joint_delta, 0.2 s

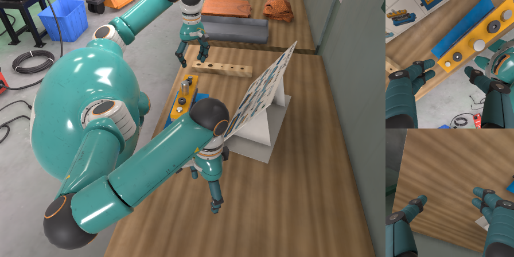R joints 127 130 -77 121 115 -110 -74, 285 -464 213, 0 -1 -100, -11 99 -1, 86, tips 0 -52 145, 12 51 147, -12 51 147. L joints 132 54 -62 110 -60 103 -67, 370 49 251, 1 -1 -100, -93 -36 -1, 55, tips 0 37 145, 12 -36 146, -12 -36 146. Torso joints 406. Base. Camera 178 -807 784, 15 69 -71, 97 -23 -1

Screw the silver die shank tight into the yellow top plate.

R500501500500500500499501t500500500i500500500m500500500 L497576462483491507488501t500501500m500500500 B500500500
